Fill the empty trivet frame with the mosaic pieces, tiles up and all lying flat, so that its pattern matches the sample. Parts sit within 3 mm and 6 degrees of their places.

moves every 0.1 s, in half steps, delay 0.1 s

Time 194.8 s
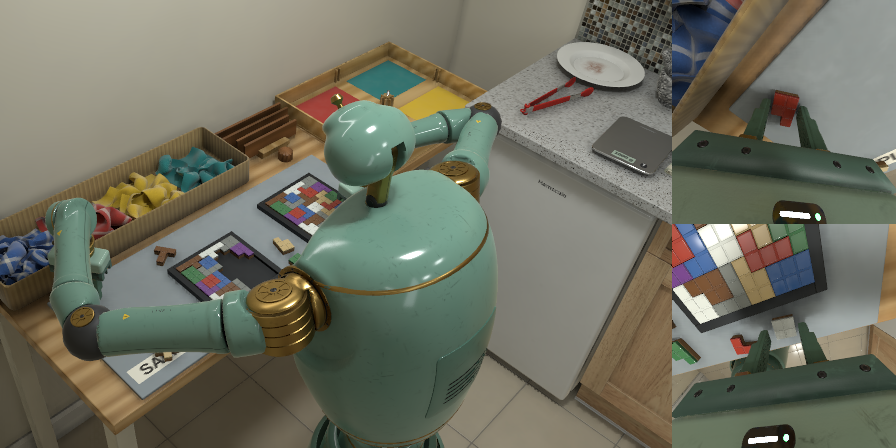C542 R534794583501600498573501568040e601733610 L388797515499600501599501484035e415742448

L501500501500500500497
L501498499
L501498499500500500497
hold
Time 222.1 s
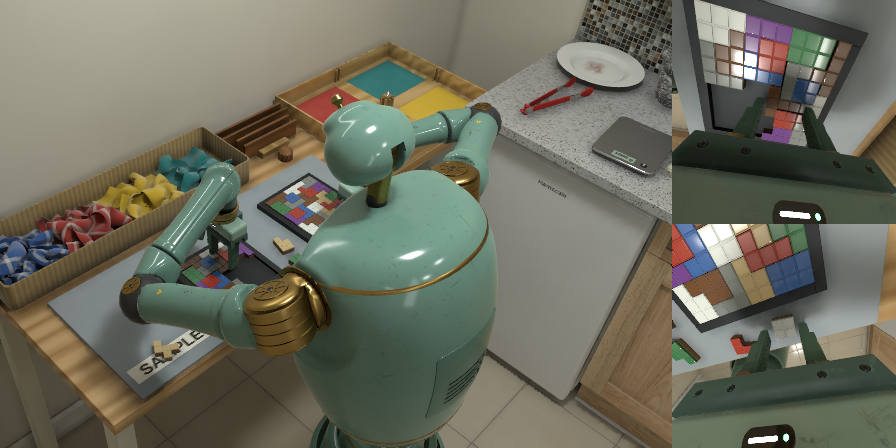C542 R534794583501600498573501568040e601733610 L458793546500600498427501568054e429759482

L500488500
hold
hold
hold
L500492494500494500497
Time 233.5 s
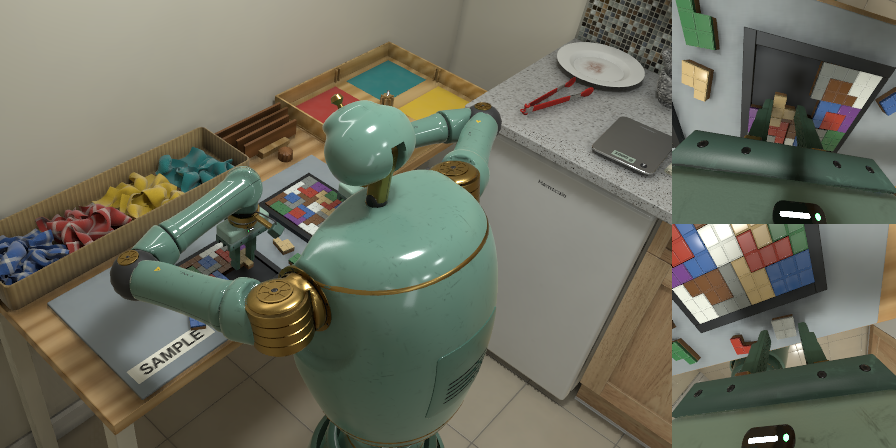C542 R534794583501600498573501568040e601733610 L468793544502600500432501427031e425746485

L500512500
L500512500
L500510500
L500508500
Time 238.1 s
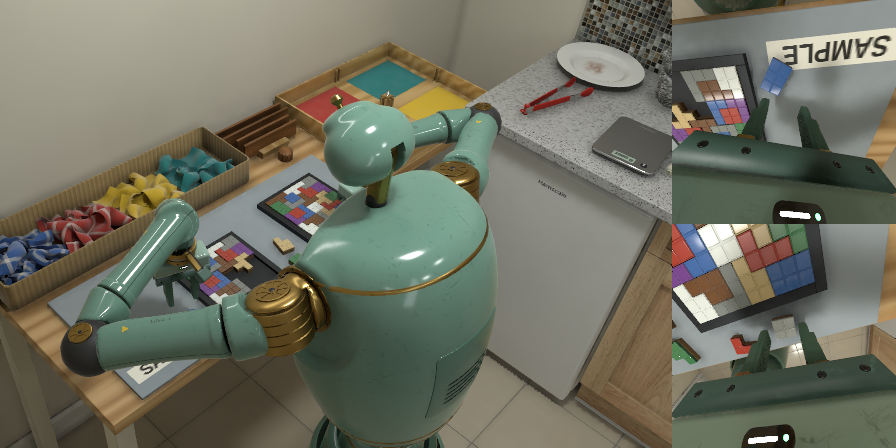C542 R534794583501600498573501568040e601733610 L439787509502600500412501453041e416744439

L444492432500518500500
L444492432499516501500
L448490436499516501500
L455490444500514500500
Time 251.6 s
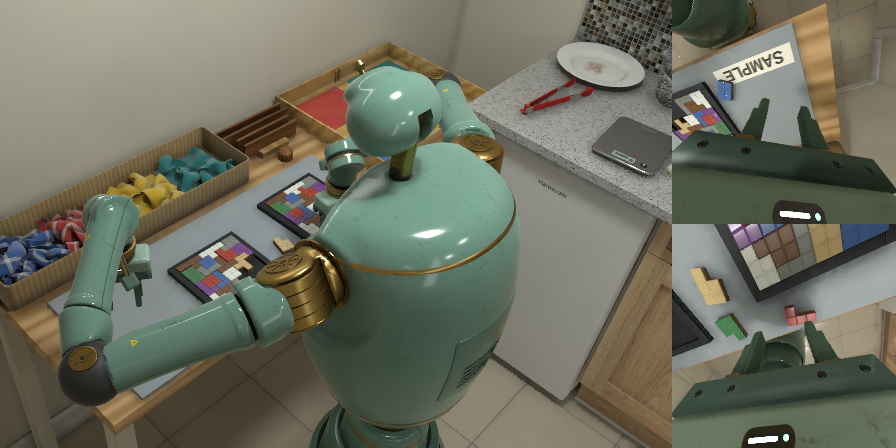C542 R522788565500600498578501563056e576714609 L419764484501600499404501473041e426720412

R519518507
R507514502
R500510500
R500506500
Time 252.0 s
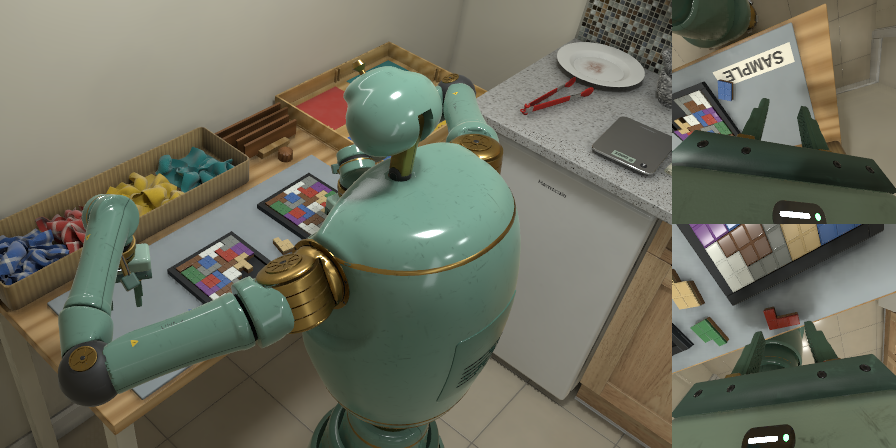C542 R527792567500600498579502561056e582716609 L419764484501600499404501473041e426720412

R500502500
hold
hold
R500506500
R501514501500498500500
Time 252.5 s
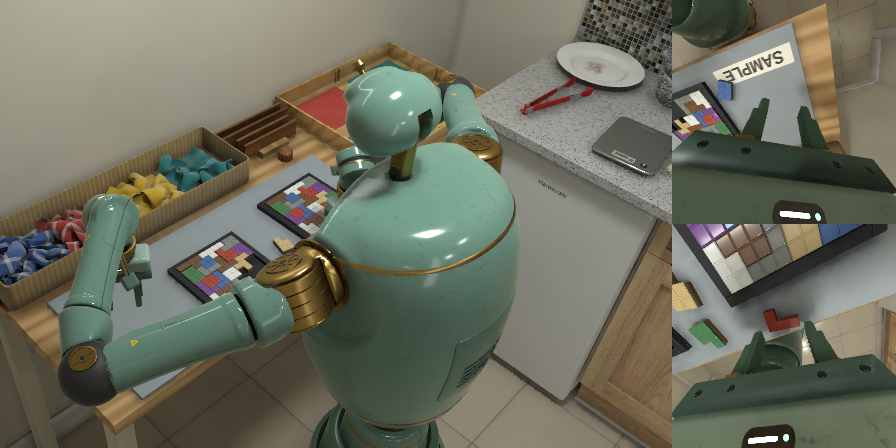C542 R526793567500600498579501561056e582717609 L419764484501600499404501473041e426720412

R500518500
R499516501
R499512501
R500508500
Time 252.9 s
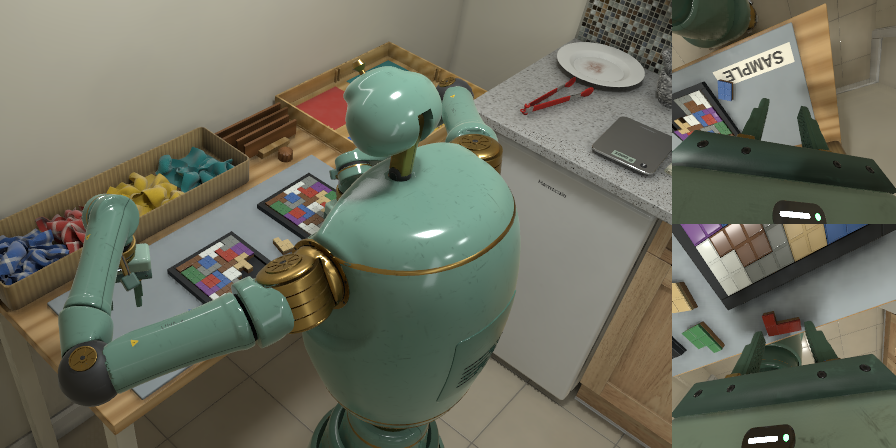C542 R526797567500600498578501562056e581718609 L419764484501600499404501473041e426720412

hold
hold
hold
R500498500500500500497
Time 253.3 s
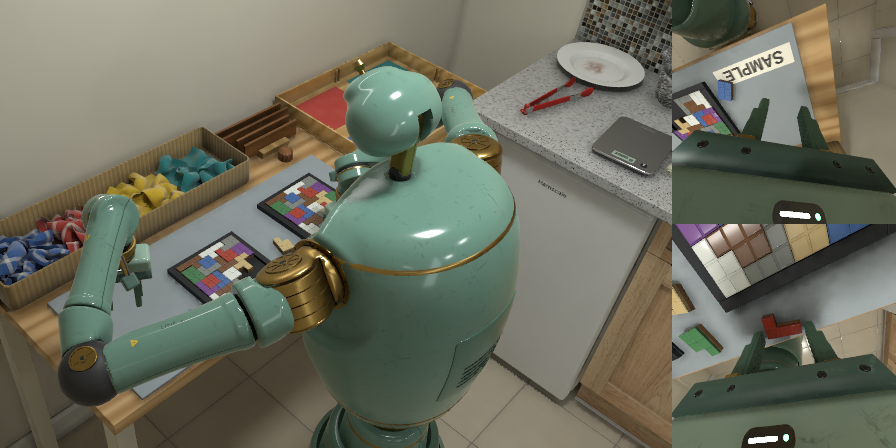C542 R526798567500600498578501562056e581719609 L419764484501600499404501473041e426720412

R500500500500500500497
R500500500500500500497
hold
R501498499500500500497
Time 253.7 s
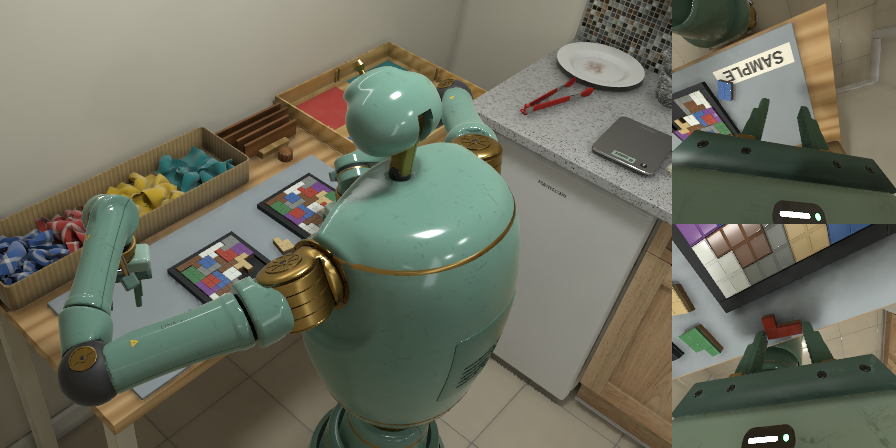C542 R526798567500600498578501562050e581719609 L419764484501600499404501473041e426720412

hold
R500500500500500500497
R500500500
R500498500500500500497
R500498500501500501497
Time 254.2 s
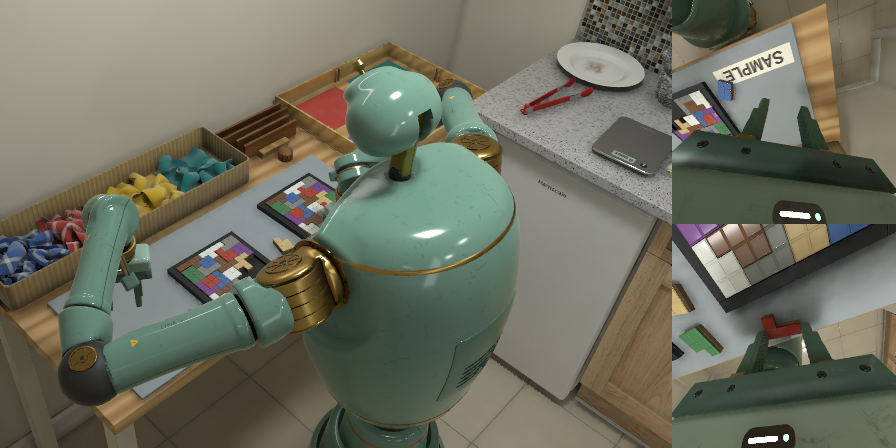C542 R526798567500600498578501562047e581719609 L419764484501600499404501473041e426720412

R501500499501500501497
R501500499500500500497
R500500500500500500497
R500496500500500500497
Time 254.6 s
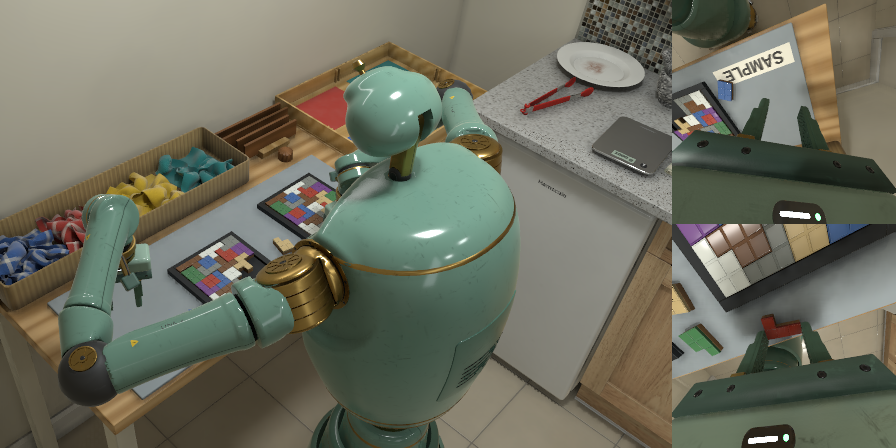C542 R526798567500600498578501562047e581719609 L419764484501600499404501473041e426720412

R501488499500500500497e497488500
R501480499500500500497
R501474499500500500497
R496472496500500500497
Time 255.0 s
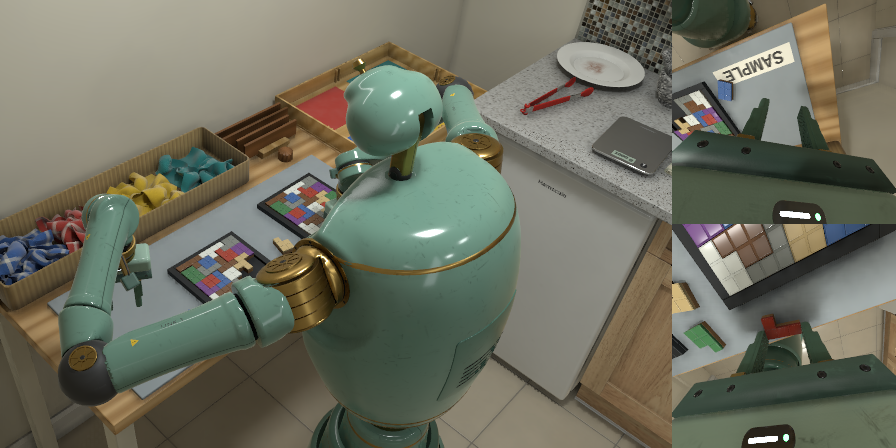C542 R526795567500600498578501562047e581717609 L419764484501600499404501473041e426720412

R482472489
R464474481500496500497
R452478473500494500497
R440482466500494500497
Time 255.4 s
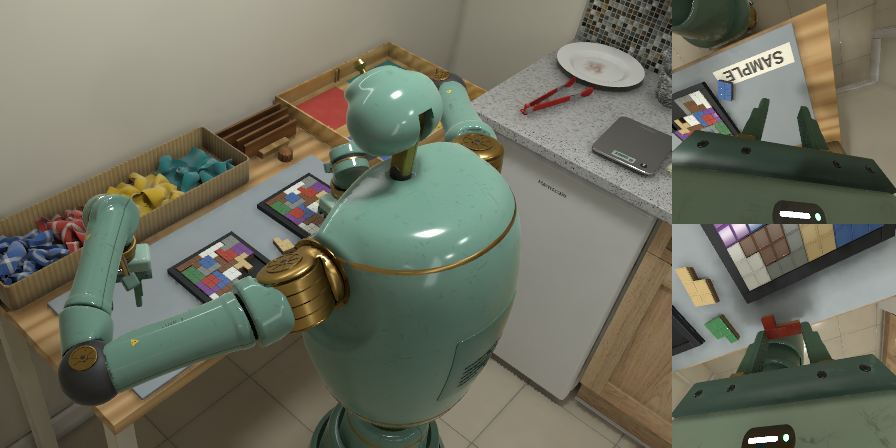C542 R520789563500600498577501564047e573715609 L419764484501600499404501473041e426720412

R431488459500494500497
R426492459500494500500
R424496458500492500500 L501500499
R423496459500492500500
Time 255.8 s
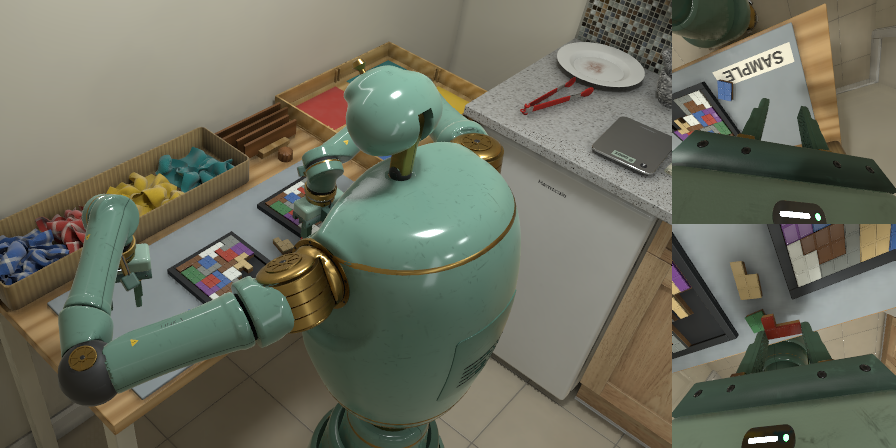C542 R507787556501600498575501567047e559715607 L419764484501600499404501473041e426720412

R422498457499492501500
R423500456500494503500
R426504456500494503500
R430506461501492501500
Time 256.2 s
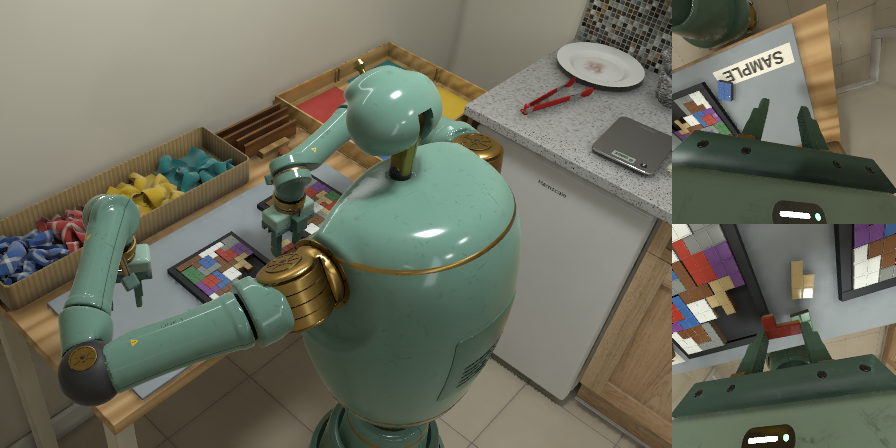C542 R489787546501600498571501571047e538717597 L419764484501600499404501473041e426720412

R437506463500492500500
R447508467
R459510475500496503500
R473512484
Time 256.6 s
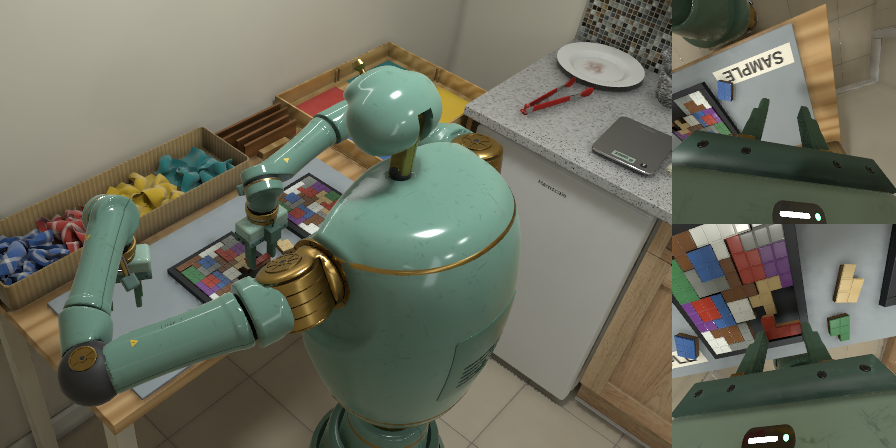C542 R477789539501600498567500574047e528719589 L419764484501600499404501473041e426720412

R488514495
R497512500
R501508501
hold
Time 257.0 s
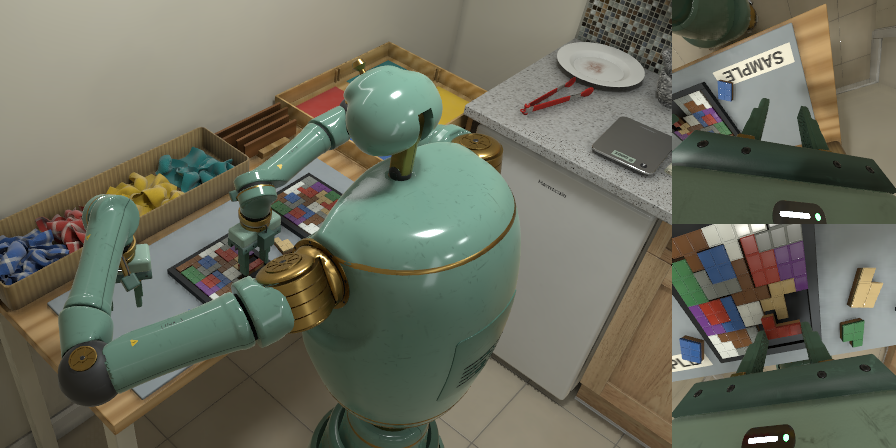C542 R475792539501600498567501574047e527720588 L419764484501600499404501473041e426720412

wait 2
R501500501
R501502501
R501506501
R500510500
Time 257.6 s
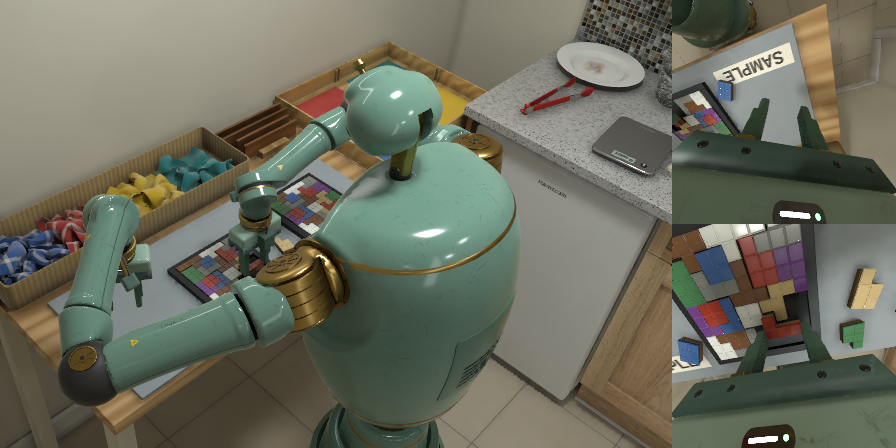C542 R475792539501600498567501574047e527720588 L419764484501600499404501473041e426720412

R500512500
R501512499
R501510499
R499508499
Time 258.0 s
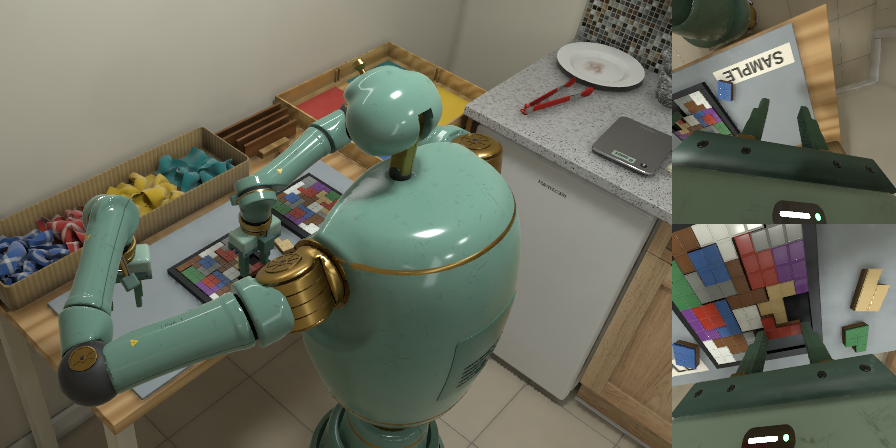C542 R475795539501600498567501574047e527722588 L419764484501600499404501473041e426720412

R497506500
R499504499
hold
hold
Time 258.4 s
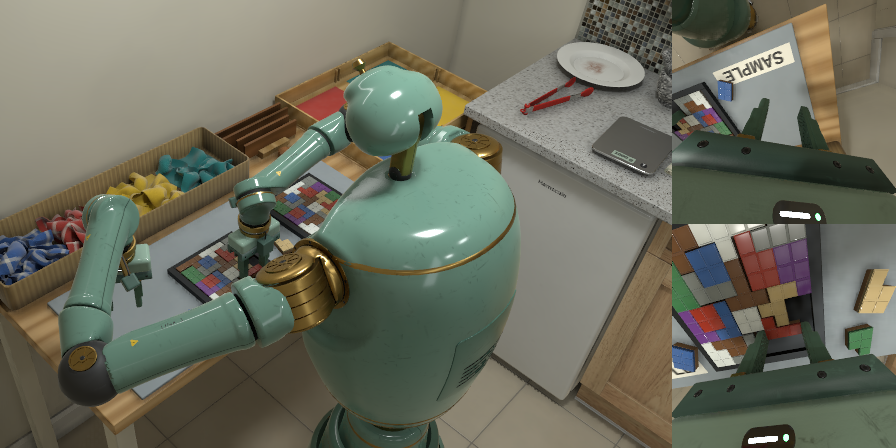C542 R475796539501600498567501574047e526723587 L419764484501600499404501473041e426720412

R500498500500500500515
R500498500500500500506
R501498499
hold
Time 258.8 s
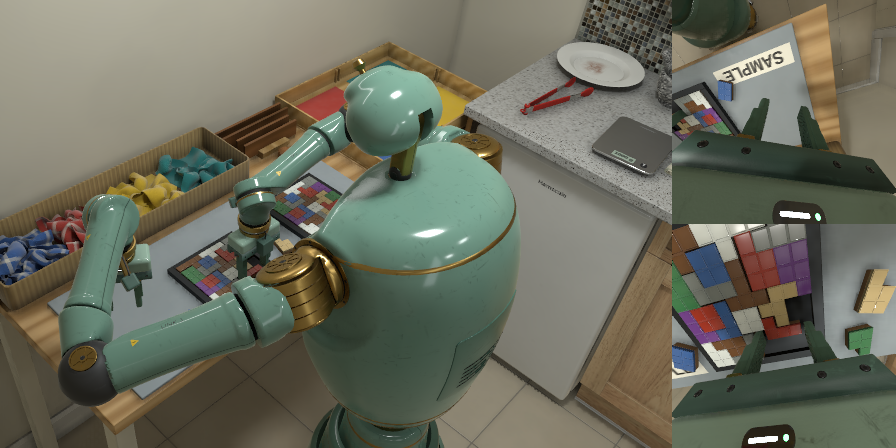C542 R475796539501600498567501574053e526723587 L419764484501600499404501473041e426720412

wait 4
R501496499
R503490500
R503484500
R500482500
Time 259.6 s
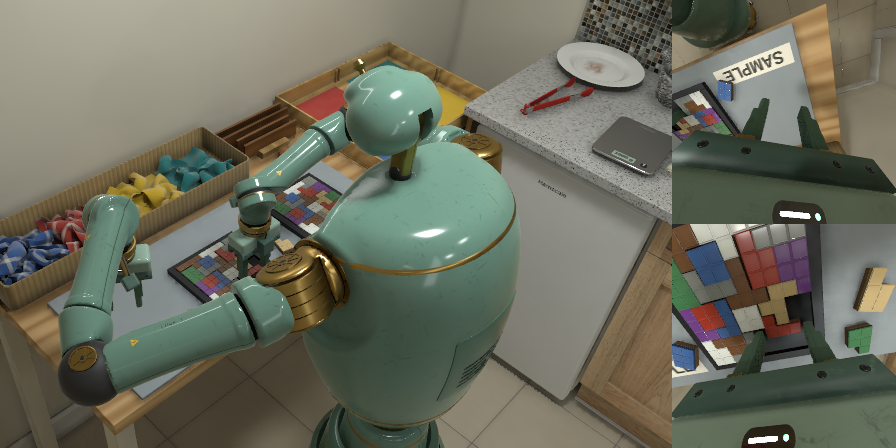C542 R475795539501600498567501574053e526722587 L419764484501600499404501473041e426720412

R499486499
R499492499
R501496499
hold
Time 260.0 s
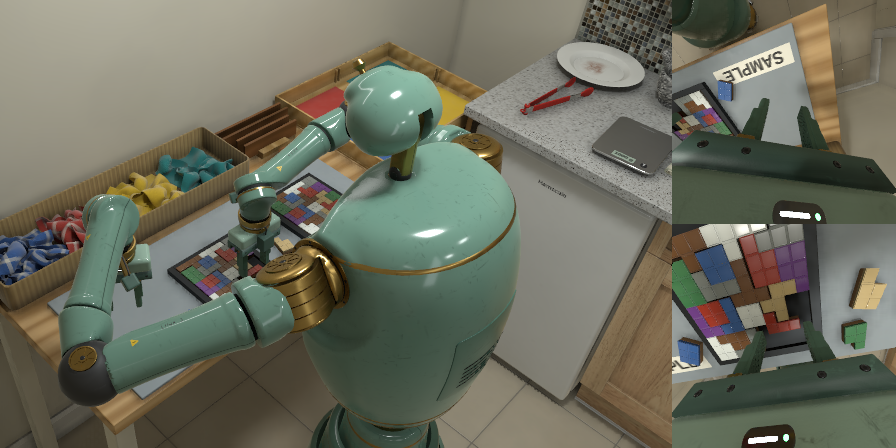C542 R475793539500600498567501574053e526721587 L419764484501600499404501473041e426720412

hold
R503498500500500500497
R515488508500500500497
R534480517500498500497
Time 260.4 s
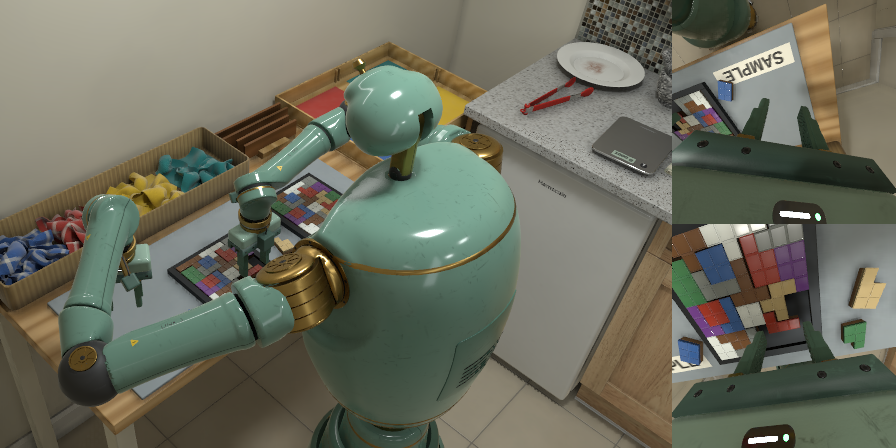C542 R475793539501600498567501574050e526721588 L419764484501600499404501473041e426720412

R558480529
R573488537500496500497
R581498540500496500500
R580506538499496499496e567490542
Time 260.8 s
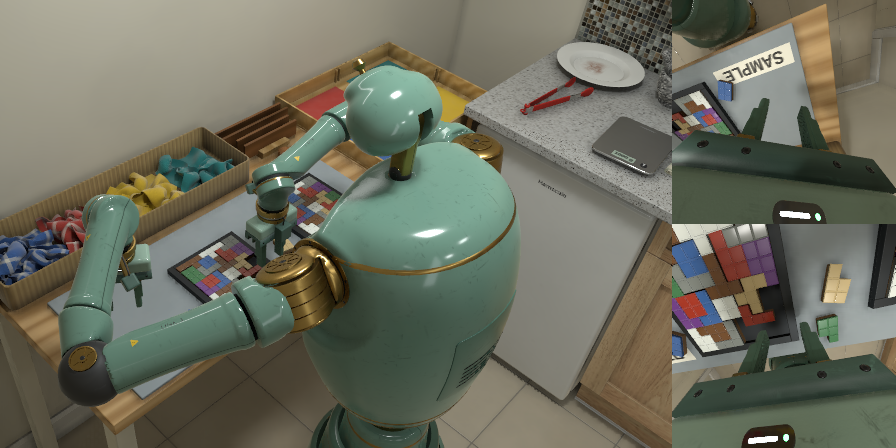C542 R486789544500600498566501575044e535718595 L419764484501600499404501473041e426720412

R565512530500496497500
R544518522
R523518511
R511514503
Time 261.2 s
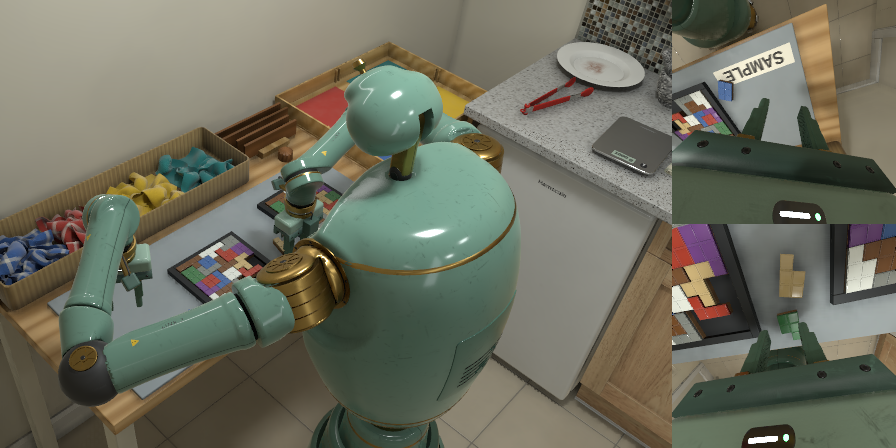C542 R499791551501600498564501577040e547717602 L419764484501600499404501473041e426720412

R503510500
R501506499
R499504499
hold
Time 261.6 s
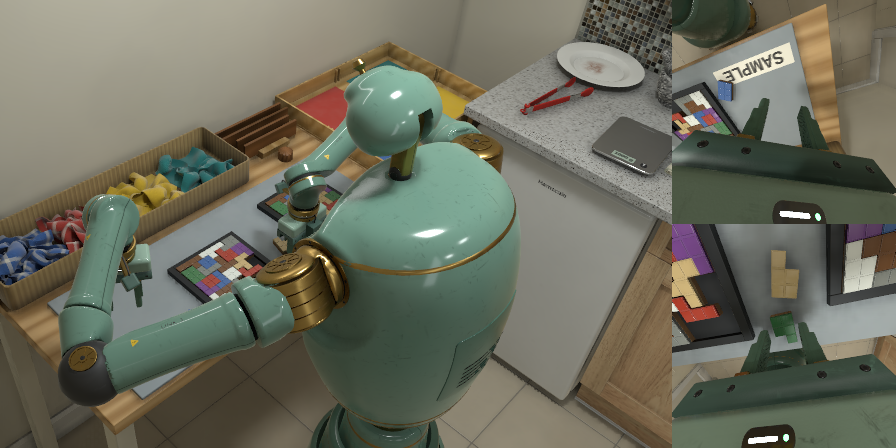C542 R500794551501600498564501577040e548718602 L419764484501600499404501473041e426720412

hold
R501498499
hold
R503504500500498500500
R504510499
R504514499
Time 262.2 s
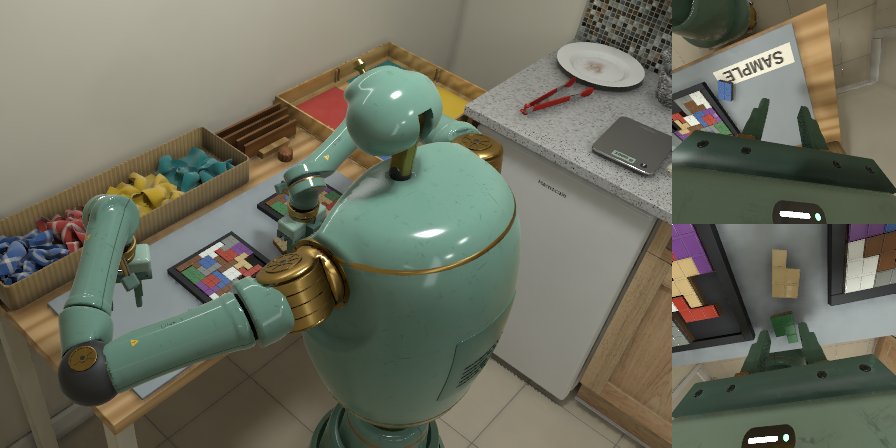C542 R500795551501600498563501578040e548719602 L419764484501600499404501473041e426720412

R501512499
R500510500
R500506500
hold
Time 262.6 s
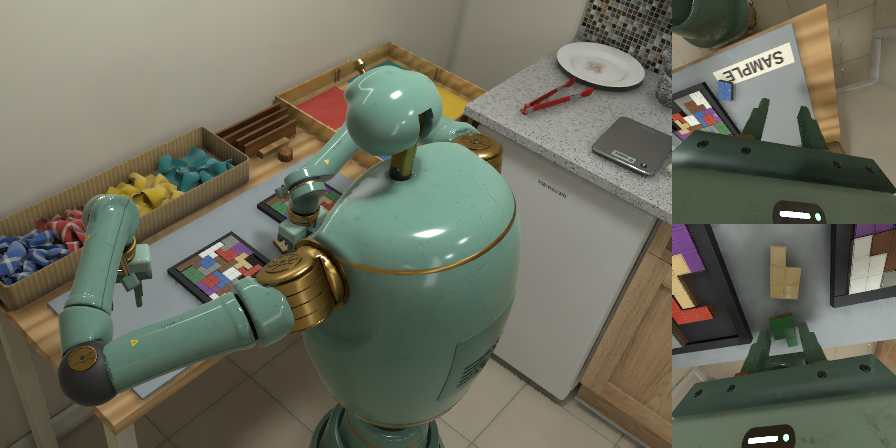C542 R501797551501600498563501578040e547720602 L419764484501600499404501473041e426720412

hold
hold
R501500499500500500497
R501502499500500500497
R501502499500500500497
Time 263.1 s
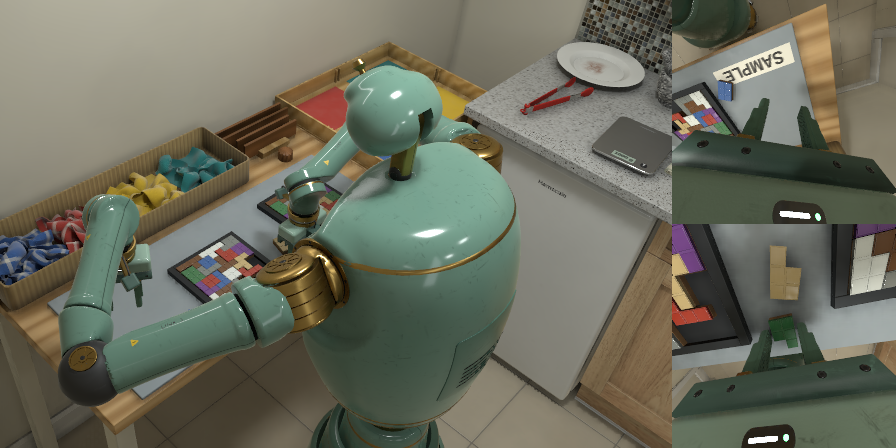C542 R501798551501600498563501578037e548720602 L419764484501600499404501473041e426720412

hold
R500498500500500500497
hold
R500498500500500500497
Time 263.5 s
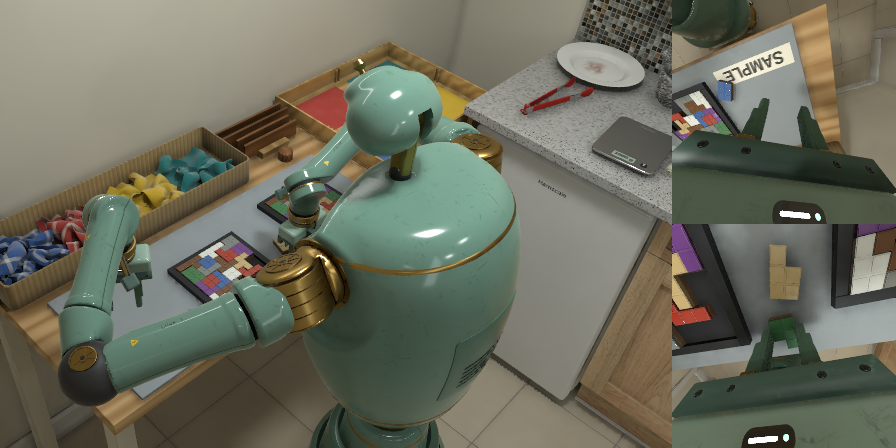C542 R501798551501600498563501578031e547721602 L419764484501600499404501473041e426720412

hold
R501500501500500500497
R501500501499500501497
R501500499500500500497
R501498499500500500497
R500498500501500501497
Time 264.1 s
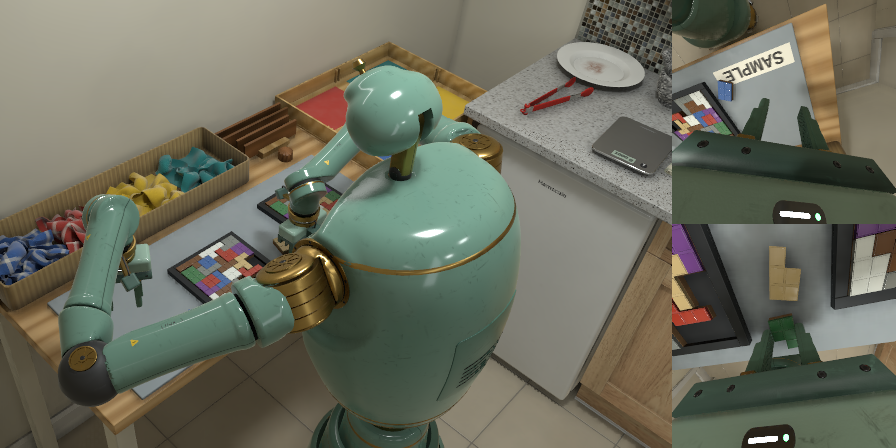C542 R501798551501600498563501578031e548721602 L419764484501600499404501473041e426720412

R500500500501500501497
R501500499500500500497
R501500499500500500497
R500498500500500500497
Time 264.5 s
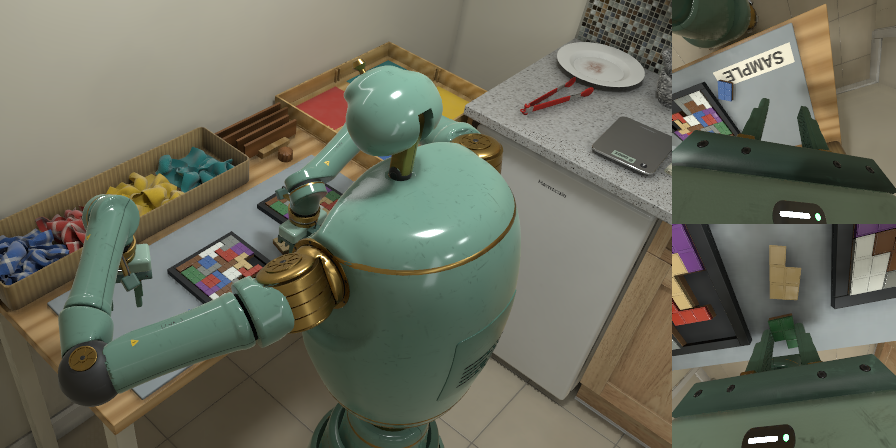C542 R501798551501600498563501578031e548721602 L419764484501600499404501473041e426720412

R501492499500500500497
R501484499500500500497
R501476499500500500497
R499470499500500500497
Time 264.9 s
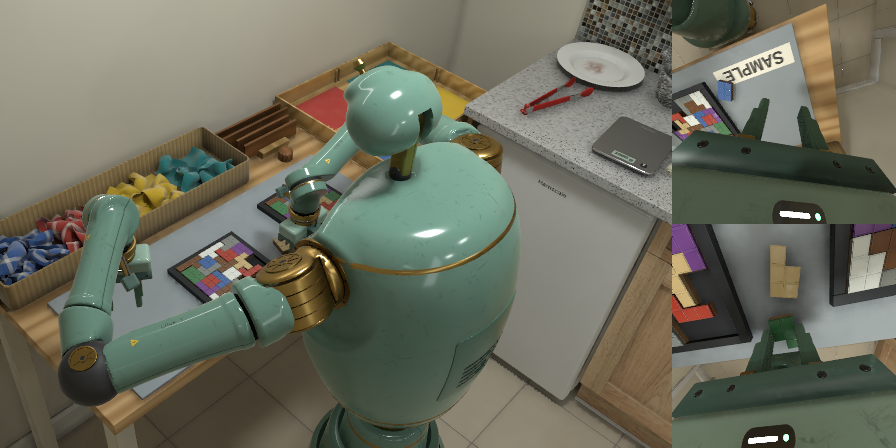C542 R501795551501600498563501578031e548719602 L419764484501600499404501473041e426720412

R485466498500500500497
R468466494500502500497
R447472491500504500500
R431480489500504500500
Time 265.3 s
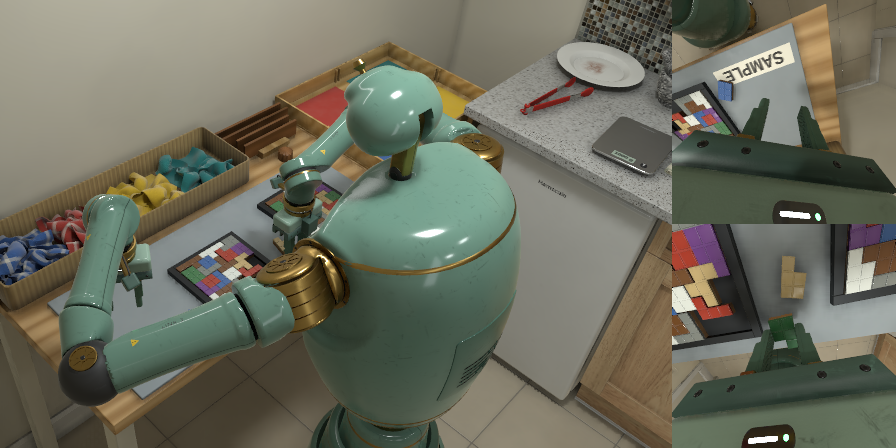C542 R496789550501600498564501577031e546716602 L419764484501600499404501473041e426720412

R424494490500504500500
R424504490500506500500
R437514492
R452518495500502503500
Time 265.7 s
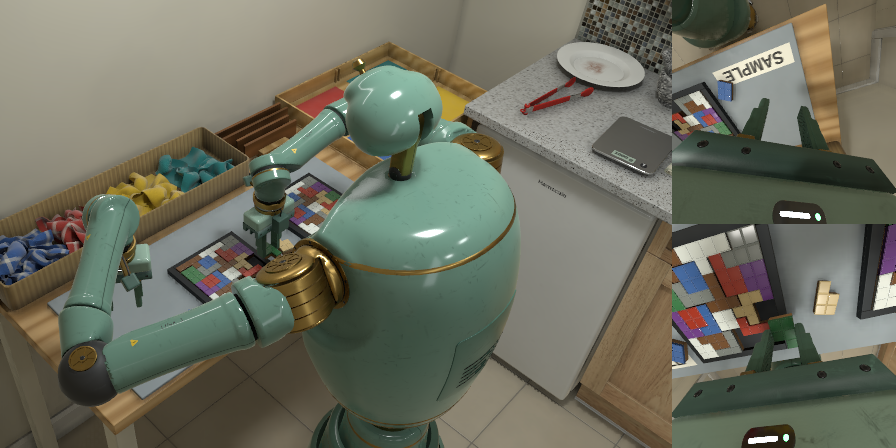C542 R481788548502600498567500575031e535716595 L419764484501600499404501473041e426720412

R476518497500502503500
R490514498
R497508500
R500506500501500501497
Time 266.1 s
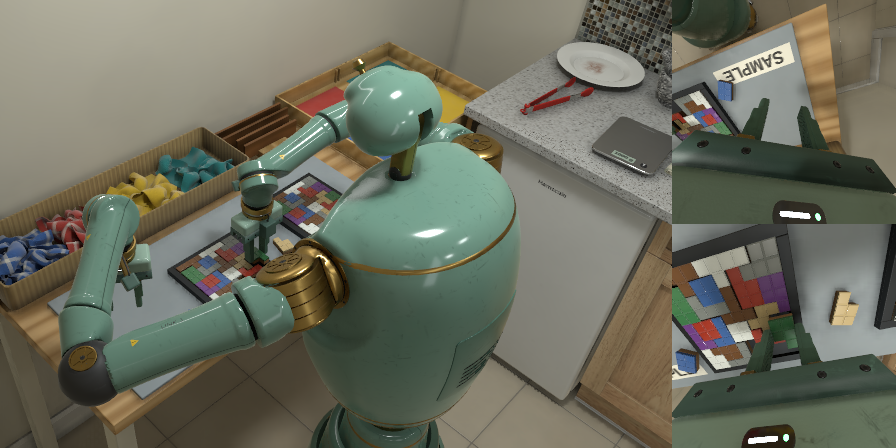C542 R476792547501600498567501574031e531718592 L419764484501600499404501473041e426720412

R501502501500500500497
R503500500500500500500
hold
hold
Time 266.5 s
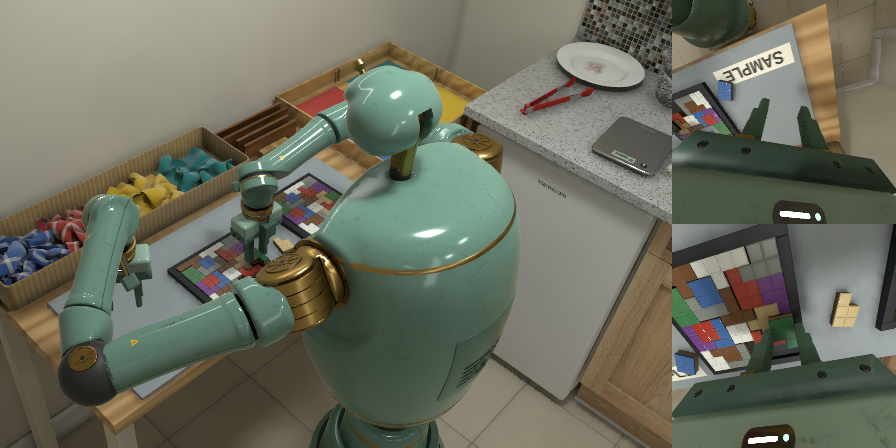C542 R476792547501600498567501574031e531719592 L419764484501600499404501473041e426720412

R500500500
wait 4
R501502499
R503504500
R501506501
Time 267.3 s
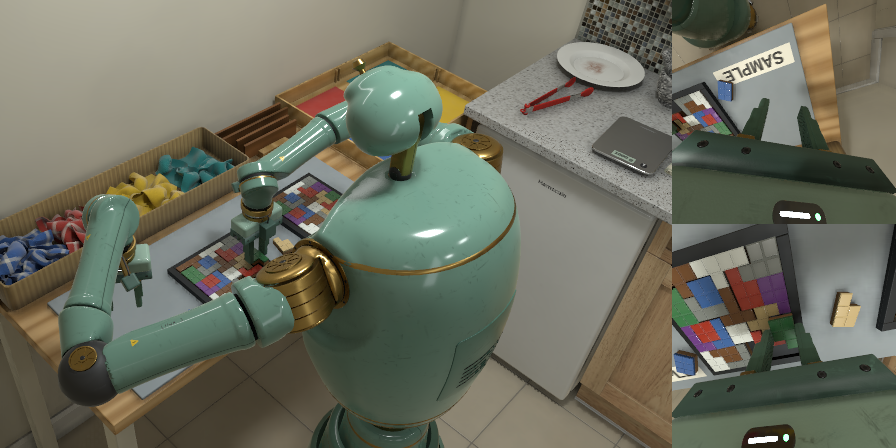C542 R476793547501600498567501574031e531719592 L419764484501600499404501473041e426720412

R500506500
hold
R500500497
R500498497
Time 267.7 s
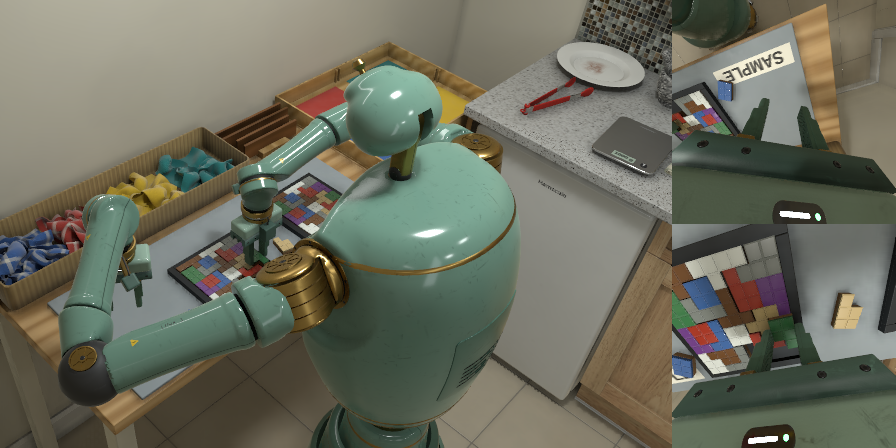C542 R476794547501600498567501574031e531720591 L419764484501600499404501473041e426720412

R500498497
R500498497
hold
hold
hold
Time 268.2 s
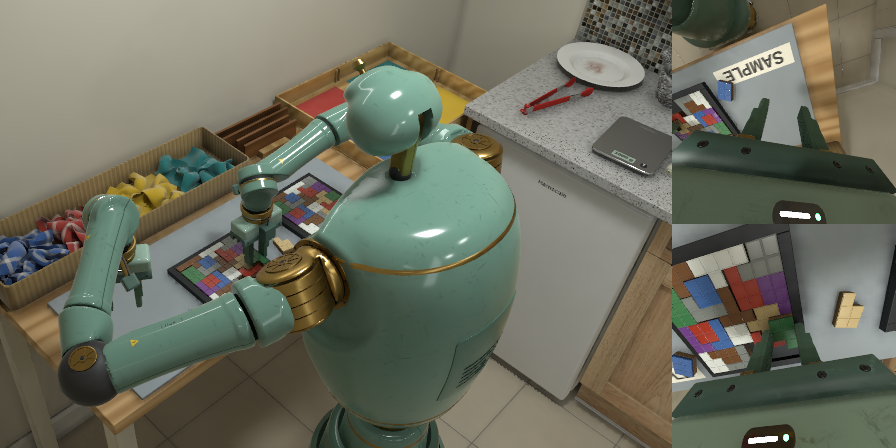C542 R475794547501600498567501574031e530720591 L419764484501600499404501473041e426720412

R500500500
R499500499
R499500499
hold
R500500500
R501502501
R503504500
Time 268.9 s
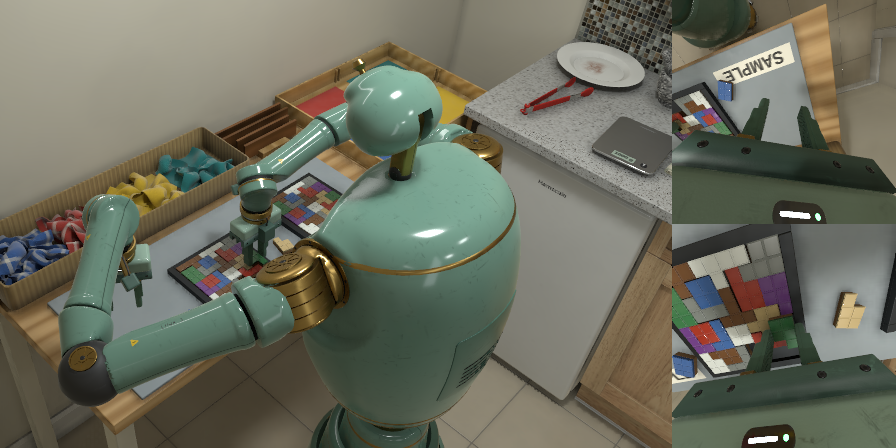C542 R475794547501600498567501574031e530720591 L419764484501600499404501473041e426720412

R501506501
hold
hold
hold
